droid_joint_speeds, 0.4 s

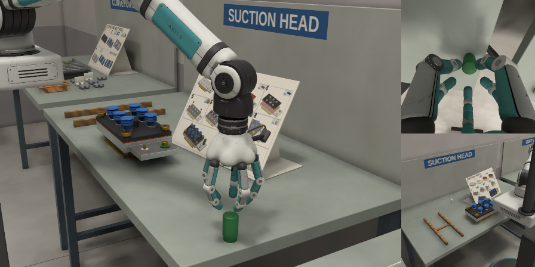R joints 66 66 61 0 54 70, 337 -627 97, 0 1 -100, -72 -69 0, 47, tips 0 -31 147, 30 -9 147, 19 25 147, -19 25 147, -30 -10 147. Torso joints 783. Base. Camera -186 -1327 526, 51 80 -31, 84 -54 0

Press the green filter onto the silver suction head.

[0.00, 0.02, -0.04, 0.00, 0.02, 0.00, 0.71, 0.000, 0.000, 0.000, 0.000, 0.000, 0.000, 0.000, 0.000, 0.000, 0.000, 0.000, 0.000, 0.000, 0.000, 0.000, 0.000, 0.000, 0.000, 0.000]
